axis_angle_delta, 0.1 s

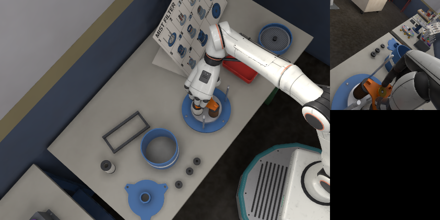R 574 -171 992, 0 0 -100, 21 98 1, 14, tips 21 42 177, 21 92 178, 9 62 105, -14 57 94, -30 56 84. Camera 474 298 2308, 18 -27 -95, -95 -29 -9

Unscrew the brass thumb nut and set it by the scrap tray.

rotation: 0.01 0.03 -1.00 1.0; gripper: 1.4; thumb: 0.0 0.0 0.0; index: 0.0 0.0 0.0; middle: 0.0 0.1 -0.1; ring: 0.0 0.0 0.0; little: 0.1 0.0 0.0
